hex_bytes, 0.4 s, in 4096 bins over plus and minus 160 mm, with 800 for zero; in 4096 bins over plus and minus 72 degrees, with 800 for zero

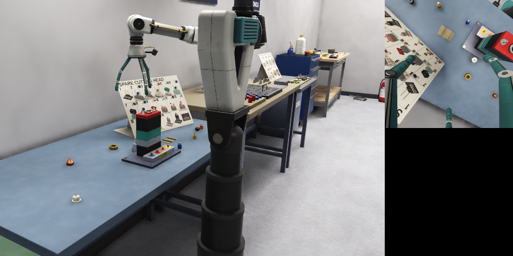R -247 291 1566, 0 100 0, -48 1 -88, 175, tips 0 -96 200, 84 48 200, -84 48 200. Base. Camera 548, 1 29 96, 100 -3 0

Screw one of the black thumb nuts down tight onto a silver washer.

8926DF8AD7FD8037951928008A88027747BA80188A7AF801800800800
